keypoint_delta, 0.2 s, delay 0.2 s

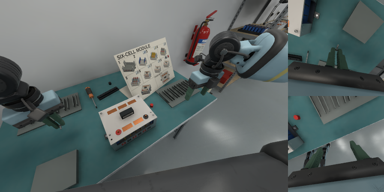R 236 318 303, 0 100 0, 94 0 35, 80. L -313 325 166, 0 100 -1, -73 0 -68, 8. Base. Head -9 47. Camera 478, 0 73 68, 100 0 0

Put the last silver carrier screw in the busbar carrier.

R500500500 L500500500514501503500500495 B500500500
